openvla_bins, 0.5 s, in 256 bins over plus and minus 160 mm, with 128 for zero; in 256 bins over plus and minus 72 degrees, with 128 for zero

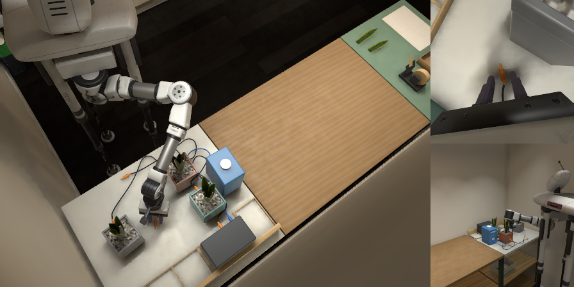R -244 314 1430, -7 67 74, -99 -11 1, 33. Base. Camera 1465, 4 -42 -91

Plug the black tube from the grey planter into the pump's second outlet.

127 133 134 128 129 128 1 128 128 128
